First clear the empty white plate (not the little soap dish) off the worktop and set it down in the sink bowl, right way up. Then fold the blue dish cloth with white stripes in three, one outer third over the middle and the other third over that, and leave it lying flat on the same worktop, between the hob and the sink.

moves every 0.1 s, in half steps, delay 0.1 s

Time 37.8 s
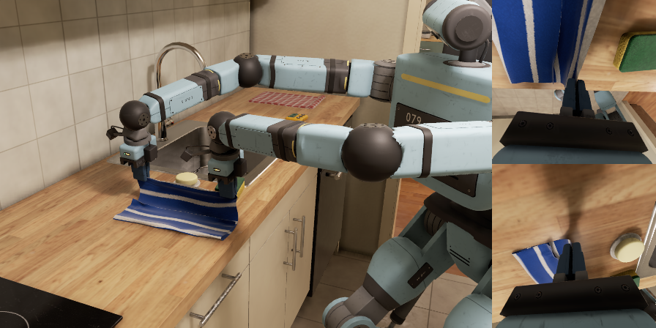C521 R426628550499599516541486590002e496567615 L486627524506599513541486590002e551570446

R469500441520498506500 L472506436513500493500
R469514443520498506500 L473520440513500493500
R471534451519498504500 L475536448513500493500
R477546460519498502500 L481546457513500493500
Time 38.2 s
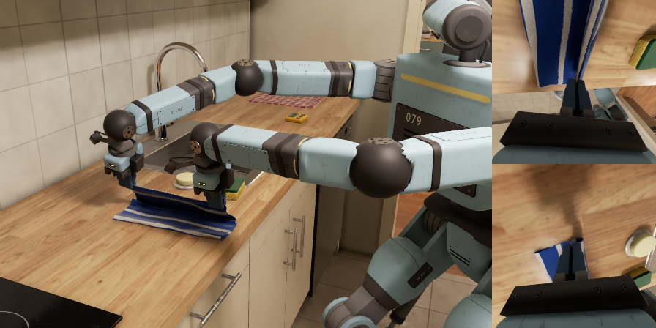C521 R419629538495595530540475588002e495568593 L480629510510597523540475588002e553574439

R484544473515498501500 L488548472513500495500
R491536486511498502500 L494540483509500496500
R497520497506498501500 L499524494
R498506500
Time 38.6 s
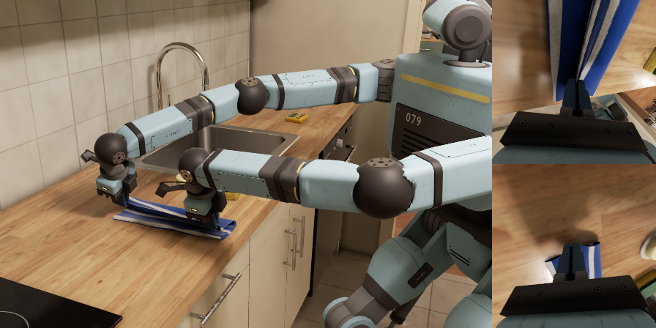C521 R417638532495592539539466586002e499576573 L477639504514594531539466586002e555582437

L502502502500500500500
L502500500
hold
R498500502500500500524 L502500502500500498524
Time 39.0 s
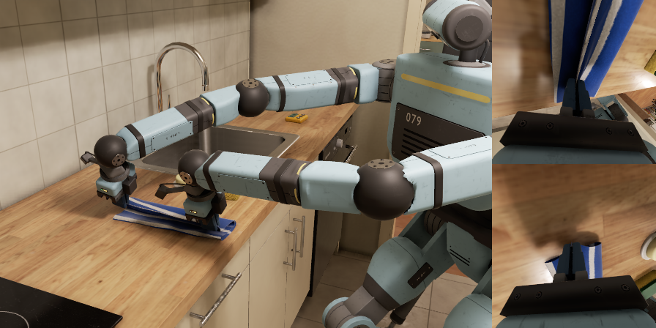C521 R417638532495592539539466586002e499577571 L477639504514594531539466586002e555583437

hold
hold
hold
hold
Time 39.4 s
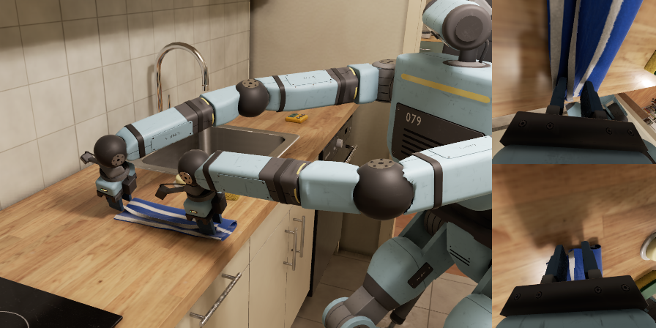C521 R416638532495592539539466586026e499577571 L477639504514594531538466586026e555583437

hold
R500500498498500500500 L500500498498500502500
R498502492490502500500 L496502493491500506500
R495502487482502500500 L495502487483500508500
